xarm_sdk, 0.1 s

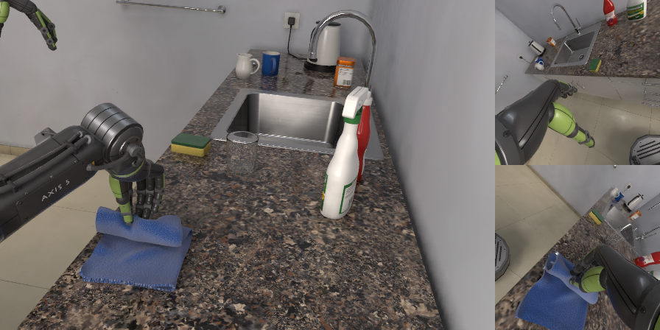R 411 -366 77, -1 0 -100, 61 79 -1, 1, tips 15 36 126, 22 53 126, 3 52 127, -12 47 122, -28 49 109. L 350 58 286, 0 0 -100, -100 0 0, 96, tips 15 12 123, 21 -106 124, 4 -106 125, -13 -107 122, -28 -104 102. Camera 189 -991 504, 54 71 -45, 81 -58 6
right.set_servo_cartesian([411.2, -366.4, 76.5, -179.6, -0.3, 142.1])
right.set_gripper_position(9)
right.move_thumb(15.1, 36.2, 125.6)
right.move_index(21.7, 53.0, 126.4)
right.move_middle(3.1, 51.6, 126.7)
right.move_ring(-12.0, 47.2, 121.7)
right.move_little(-27.9, 49.0, 109.4)
left.set_servo_cartesian([350.3, 58.2, 285.9, 180.0, 0.0, -90.0])
left.set_gripper_position(850)
left.move_thumb(15.0, 12.0, 123.1)
left.move_index(21.1, -105.6, 124.2)
left.move_middle(4.0, -106.2, 125.3)
left.move_ring(-12.6, -106.9, 121.5)
left.move_little(-28.2, -104.4, 102.2)

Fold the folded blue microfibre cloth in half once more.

right.set_servo_cartesian([404.1, -374.5, 61.3, -179.5, -0.3, 142.1])
right.set_gripper_position(0)
right.move_thumb(20.7, 82.9, 99.4)
right.move_index(18.2, 24.8, 112.4)
right.move_middle(5.2, 37.1, 118.9)
right.move_little(-27.8, 49.0, 109.4)
left.set_servo_cartesian([350.3, 58.2, 285.9, 180.1, 0.0, -90.0])
